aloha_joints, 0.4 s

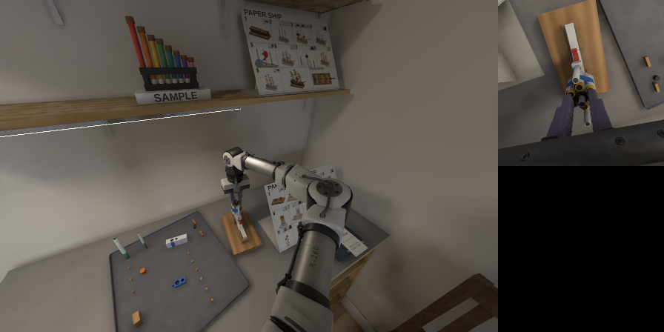R joints 37 101 -97 85 101 -85 25, 815 55 175, 0 0 -100, -37 93 0, 23. Torso joints 682. Base. Head 0 31. Camera 260 0 697, 85 0 -52, 0 -100 0
[0.638, 1.757, -1.686, 1.479, 1.768, -1.477, 0.441, 0.21, 0.682, 0.000, 0.000, 0.000, -0.002, 0.548]

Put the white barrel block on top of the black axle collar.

[0.638, 1.771, -1.668, 1.475, 1.779, -1.497, 0.440, 0.21, 0.683, 0.000, 0.000, 0.000, 0.001, 0.546]
